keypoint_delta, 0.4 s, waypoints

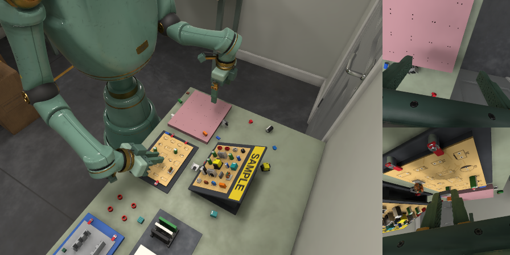R -102 731 449, 63 63 46, -65 11 75, 17. L 124 688 726, 0 100 0, 51 0 86, 110. Base. Camera 1585, 1 79 62, 100 -1 0

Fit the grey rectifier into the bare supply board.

R511488502483517500481526482 L500500500
